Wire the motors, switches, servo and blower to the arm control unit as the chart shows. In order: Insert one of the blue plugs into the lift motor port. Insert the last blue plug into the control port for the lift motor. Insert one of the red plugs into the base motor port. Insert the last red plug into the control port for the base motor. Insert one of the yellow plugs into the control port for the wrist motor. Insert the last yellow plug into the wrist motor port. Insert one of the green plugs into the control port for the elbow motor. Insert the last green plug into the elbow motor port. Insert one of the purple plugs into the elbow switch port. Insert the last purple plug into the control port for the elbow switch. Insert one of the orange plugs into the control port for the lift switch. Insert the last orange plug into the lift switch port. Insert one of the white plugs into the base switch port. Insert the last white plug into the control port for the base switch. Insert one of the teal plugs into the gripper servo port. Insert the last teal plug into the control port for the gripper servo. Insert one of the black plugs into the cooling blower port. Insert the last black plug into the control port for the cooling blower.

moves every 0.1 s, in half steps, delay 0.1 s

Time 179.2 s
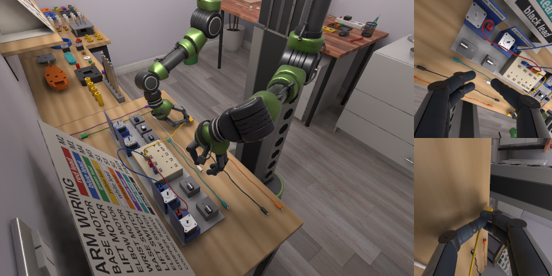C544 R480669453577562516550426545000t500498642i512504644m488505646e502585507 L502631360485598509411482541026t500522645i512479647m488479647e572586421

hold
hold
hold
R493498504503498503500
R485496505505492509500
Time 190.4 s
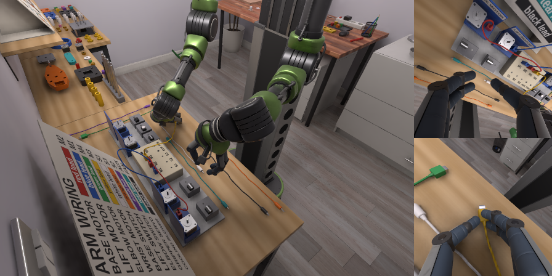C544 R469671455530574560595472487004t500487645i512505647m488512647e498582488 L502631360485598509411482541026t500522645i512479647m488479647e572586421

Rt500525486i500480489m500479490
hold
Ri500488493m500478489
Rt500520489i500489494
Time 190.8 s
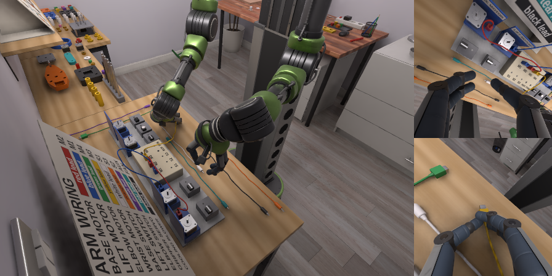C544 R468671455530574560595472487000t500492643i512496642m488513647e498582488 L502631360485598509411482541026t500522645i512479647m488479647e572586421

R501498504
R501490504
R501478504
R501462504t500515492i500493496m500481491
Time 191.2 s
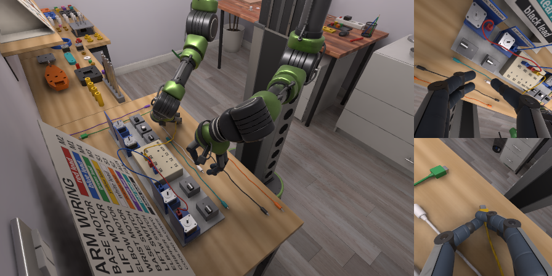C544 R468670455530574560595472487000t500493643i512496642m488513647e499582489 L502631360485598509411482541026t500522645i512479647m488479647e572586421

R501458502t500513494i500494497m500483492
R501462502
R501476504
R501488502
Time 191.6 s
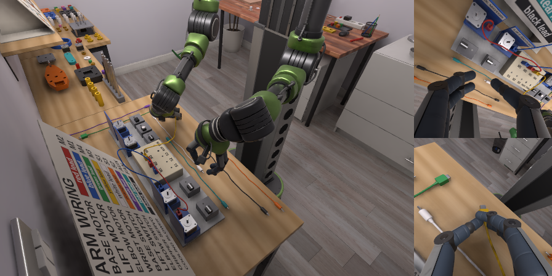C544 R469664455530575560595472487000t500492643i512496643m488513647e500583493 L502631360485598509411482541026t500522645i512479647m488479647e572586421

hold
R501498502
hold
hold
R497502503494502500500
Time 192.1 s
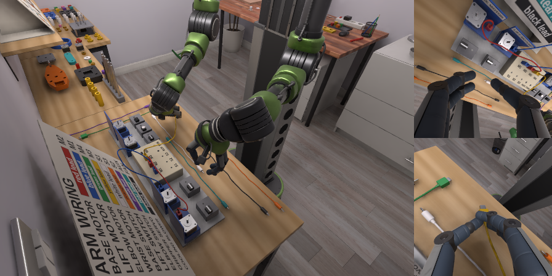C544 R468663455530574560595472487000t500492643i512496643m488513647e500583493 L502631360485598509411482541026t500522645i512479647m488479647e572586421

R492504502486502502500
R484504501473504502500
R477500501461506503500
R469490501448508508500
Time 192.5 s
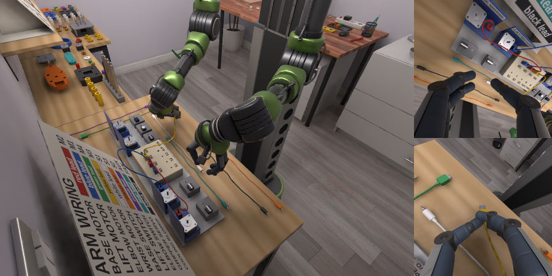C544 R466663454530582548595472489000t500492643i512496643m488513647e502585499 L502631360485598509411482541026t500522645i512479647m488479647e572586421

R465478500441510512500
R462458499436510515500
R461442497434512518500t500516492i500492496m500481492
R459428496435512520500t500518490i500490494m500479490
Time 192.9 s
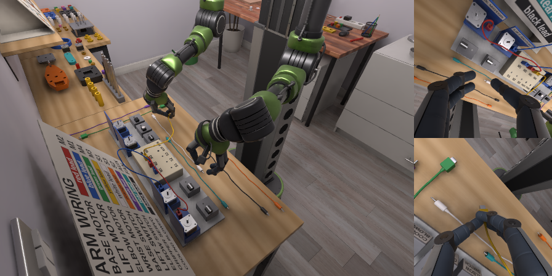C544 R460659453526595517597475492000t500492643i512496643m488513647e510586516 L502631360485598509411482541026t500522645i512479647m488479647e572586421

R456426493437514519500t500520488i500488493m500477489
R443438486439516519500
R429454480439518519500
R409472478439522519500
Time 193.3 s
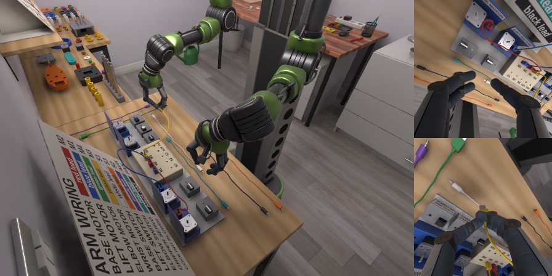C544 R451647451514597478598484491000t500493642i512496643m488513648e520584525 L502631360485598509411482541026t500522645i512479647m488479647e572586421

R395486478439526519500
R385498481441528518500
R383504486441528520500
R386508491443528519500
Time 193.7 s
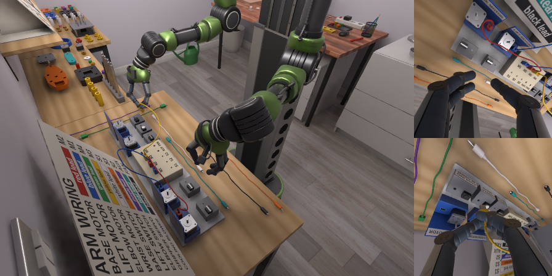C544 R431645446497582443598490481000t500493642i512496643m488513648e521585521 L502631360485598509411482541026t500522645i512479647m488479647e572586421

R396514496449528518500
R416528499459524515500t500519489
R437538500468520512500
R463546503481512508500
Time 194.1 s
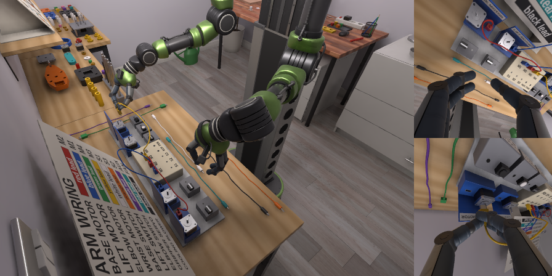C544 R413647444479561423595493468000t500493642i512496643m488513648e515585516 L502631360485598509411482541026t500522645i512479647m488479647e572586421

R482546503491508505500
R495536504t500517491i500490495m500479490
R501526504t500512494i500493497m500483492
R501514504
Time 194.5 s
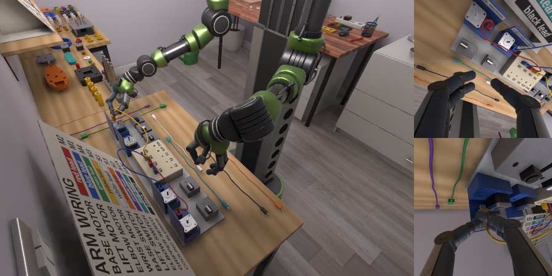C544 R409654444474555421593493464000t500493642i512496643m488513648e512586514 L502631360485598509411482541026t500522645i512479647m488479647e572586421

hold
hold
hold
R501506502
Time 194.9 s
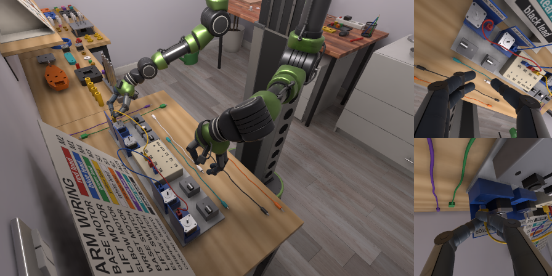C544 R409656445474555421593493464000t500493642i512496643m488513648e511586514 L502631360485598509411482541026t500522645i512479647m488479647e572586421

R503512503
R503512503
hold
R501504502
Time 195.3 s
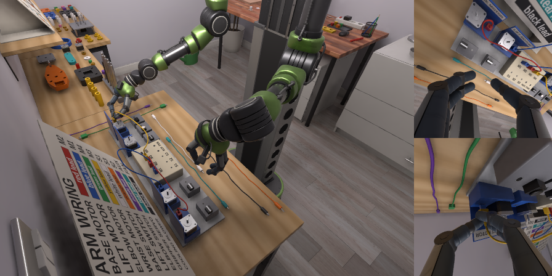C544 R410658445474555421593493464000t500493642i512496643m488513648e511586514 L502631360485598509411482541026t500522645i512479647m488479647e572586421

R501506502
R501506502
R502506501
R502508501t500515492i500491495m500481491
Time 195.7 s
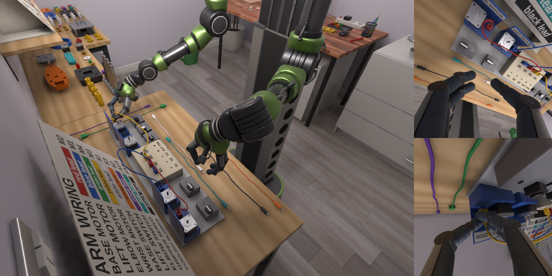C544 R410658445473555421593493464000t500493642i512496643m488513648e510586514 L502631360485598509411482541026t500522645i512479647m488479647e572586421

Rt500518491i500490494m500479490
R501506502t500520489i500488493m500477488
hold
hold
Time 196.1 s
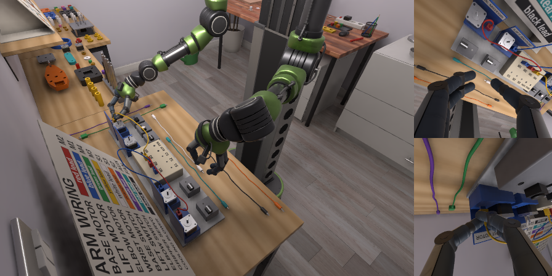C544 R409659445473555421593494464000t500493642i512496643m488513648e510586513 L502631360485598509411482541026t500522645i512479647m488479647e572586421

hold
R501506504
R499508504
R499512504
R499514504
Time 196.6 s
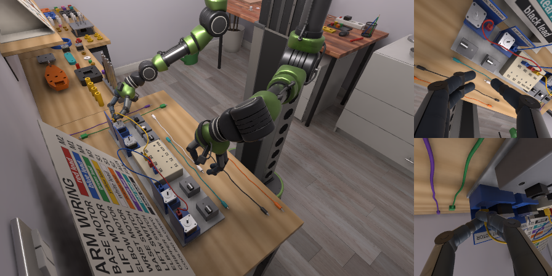C544 R409659445473555421593493464000t500494642i512496643m488514648e510586513 L502631360485598509411482541026t500522645i512479647m488479647e572586421

R499516504
R501516504
R501518504
R502520506
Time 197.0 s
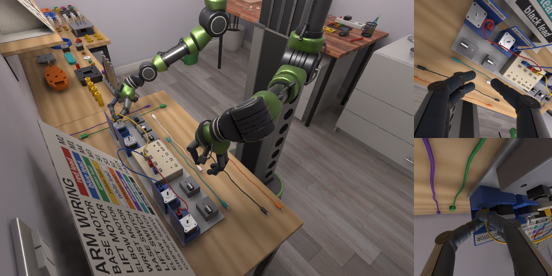C544 R409660445473554421593494464000t500494642i512496643m488514648e509586513 L503631360485598509411482541026t500522645i512479647m488479647e572586421

hold
hold
hold
R501512504
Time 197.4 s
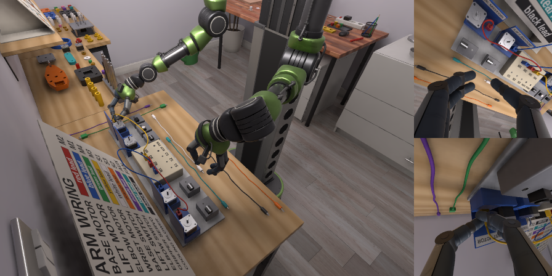C544 R409660445473554421593493464000t500494642i512496643m488514648e509586513 L502631360485598509411482541026t500522645i512479647m488479647e572586421

R501506502
R501500502500500500500t500518490m500476489
Rt500512494i500496497m500482492
Rt500498500i500510501m500494496
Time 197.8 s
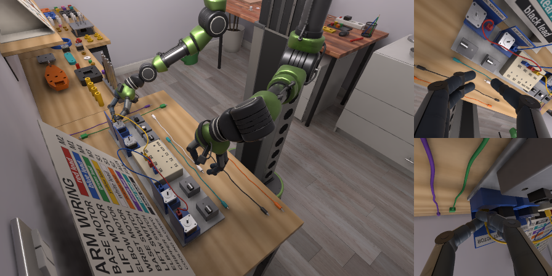C544 R409660445473554420593493464000t500494642i512496643m488514648e509586513 L502631360485598509411482541026t500522645i512479647m488479647e572586421

Rt500489503i500516503m500502499
R501500502t500488503i500518504m500504499
Ri500519505
Ri500520505
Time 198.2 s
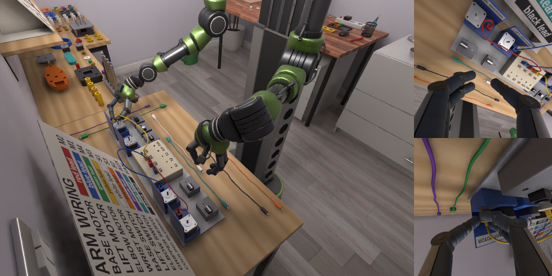C544 R409660445473554421593493464013t500483645i512510645m488517647e509586513 L502631360485598509411482541026t500522645i512479647m488479647e572586421

Ri500510502m500502500
R502498499i500502501
R501492504i500498500
R503482510501500502500
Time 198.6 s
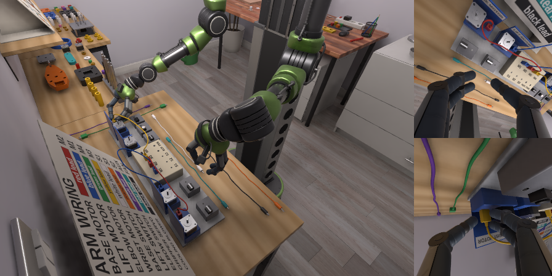C544 R409660445473554421593493464020t500482645i512519647m488519646e509586513 L502631360485598509411482541026t500522645i512479647m488479647e572586421

R506466521m500499500
R512450532502498499500t500496500i500503499m500502500
R522432539506494494500
R532422543514490490500i500503500
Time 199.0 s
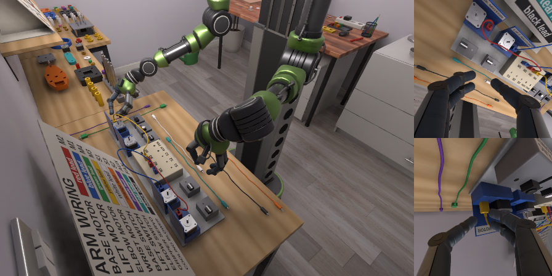C544 R411652450475556421593493465023t500479645i512520646m488520647e516585515 L502631360485598509411482541026t500522645i512479647m488479647e572586421

R543426545523488480500
R551438551532488474500
R558456560541492464500
R564472566548496458500
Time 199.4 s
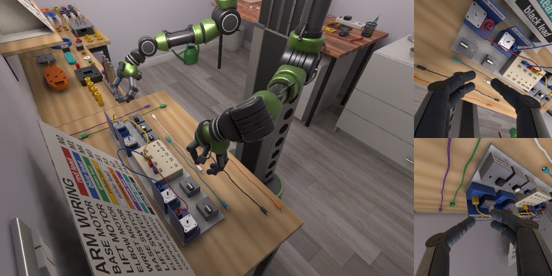C544 R421641460492575434594483469026t500478645i512521647m488521647e523584518 L502631360485598509411482541026t500522645i512479647m488479647e572586421

R566488572553504455500
R565500574556510451500
R557518570558514449500
R548536561555518448500
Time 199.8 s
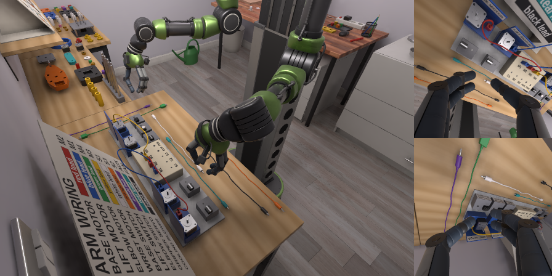C544 R432641472510590458586470458026t500478645i512521647m488521647e522585518 L502631360485598509411482541026t500522645i512479647m488479647e572586421

R537554547555518448500
R528564537554516446500
R523560528557516447500
R520550523558516449500
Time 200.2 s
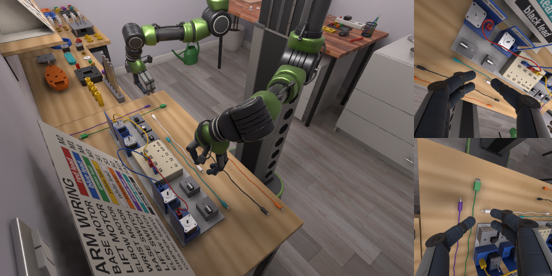C544 R438652480538591485568462438026t500478645i512521647m488521647e508586512 L502631360485598509411482541026t500522645i512479647m488479647e572586421

R520534517555514454500
R517522514552514459500
R516516510543510468500
R511516507533508477500
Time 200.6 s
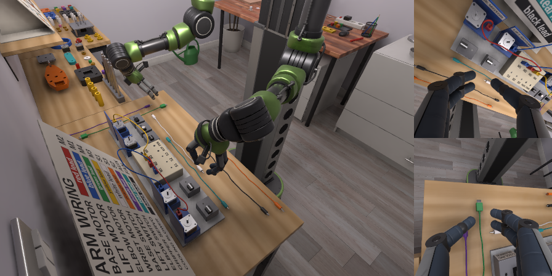C544 R442657483562578510551469420026t500478645i512521647m488521647e491584504 L502631360485598509411482541026t500522645i512479647m488479647e572586421

R507518504519504488500
R505518503511502495500
R504514501
R502506501
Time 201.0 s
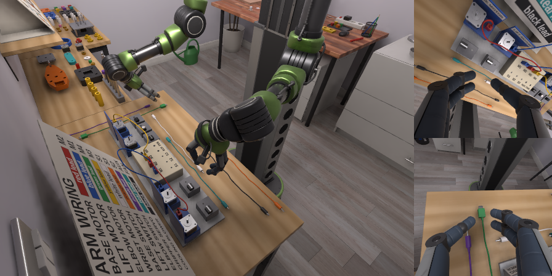C544 R443660483565574514549473417026t500478645i512521647m488521647e486582500 L502631360485598509411482541026t500522645i512479647m488479647e572586421

hold
hold
R507508502500502500500
R512520505500504500500
R521534506500506500500
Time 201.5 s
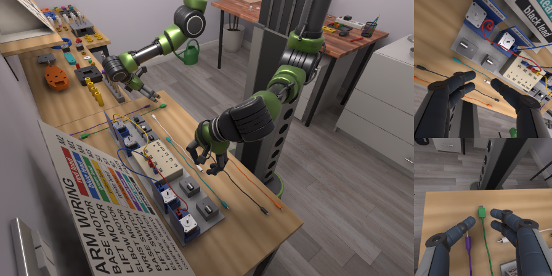C544 R444661484566574514548473417026t500478645i512521647m488521647e486582500 L502631360485598509411482541026t500522645i512479647m488479647e572586421

R526542509498508501500
R523542508
R514538506
R507528502
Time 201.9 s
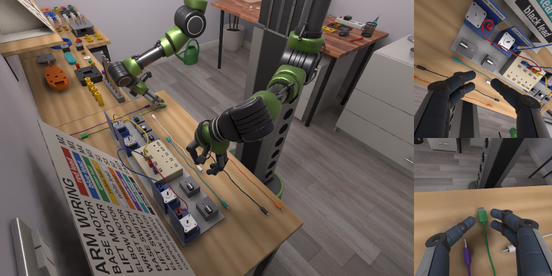C544 R447669485566574511545472415026t500478645i512521647m488521647e486582500 L502631360485598509411482541026t500522645i512479647m488479647e572586421

R504518501
R504510501
Rt500499501
Rt500503501i500495500m500495500
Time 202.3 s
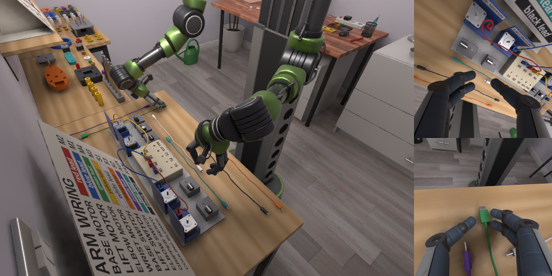C544 R447671485566574511545473415025t500479645i512521647m488521647e485582500 L502631360485598509411482541026t500522645i512479647m488479647e572586421

hold
Rt500503501i500495500m500495500
Rt500503501i500495500m500495500
Rt500503501i500495500m500495500
